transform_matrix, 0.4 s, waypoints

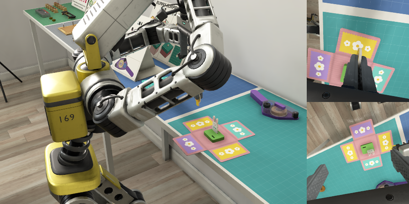R 313 -135 323, 0 0 -100, 0 100 0, 110. L 398 3 116, 0 0 -100, 99 11 0, 3. Base. Camera -92 -1053 713, 26 84 -47, 95 -32 -5
right matrix: -1.000 0.000 -0.001 0.313 0.000 1.000 0.000 -0.135 0.001 0.000 -1.000 0.323; gripper: 0.110
left matrix: -0.112 0.994 -0.003 0.398 0.994 0.112 0.001 0.003 0.001 -0.003 -1.000 0.116; gripper: 0.003
base: 0.000 0.000 0.000

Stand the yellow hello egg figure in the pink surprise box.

right matrix: -1.000 0.000 -0.001 0.313 0.000 1.000 0.001 -0.135 0.001 0.001 -1.000 0.323
left matrix: -0.074 0.997 0.002 0.393 0.997 0.074 -0.001 -0.115 -0.001 0.002 -1.000 0.097; gripper: 0.004
